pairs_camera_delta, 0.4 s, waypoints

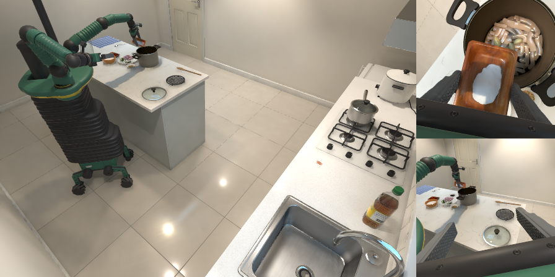R -644 -506 1494, 22 -39 89, 97 -2 -25, 110. L -700 -974 2428, 7 48 88, -12 88 -47, 88. Base. Camera 2054, 0 -74 -68

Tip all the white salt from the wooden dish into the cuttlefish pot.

R: position x=+0 y=+0 z=+0 rotation rx=+0.0 ry=+0.0 rz=+0.0 | L: position x=+1 y=+0 z=-2 grip=-13 | base forward=+0 left=+0 turn_left=+0.0
